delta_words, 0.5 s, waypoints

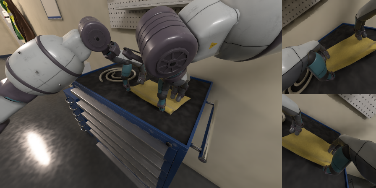R 106 246 300, 1 100 8, 71 -6 70, 62, tips 21 17 153, 30 98 154, 6 99 154. L -28 247 430, 8 100 0, -71 6 -70, 62, tips 21 -16 153, 29 -99 154, 6 -99 155. Camera 1246, 0 58 82, 100 0 0

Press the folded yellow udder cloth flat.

R left 1 up 2 tipnear 5 tipleft 6 open 1t500499500i500501500m500500500 L right 1 up 1 tipnear 6 tipleft 6 open 1t500500500i500500500m500500500
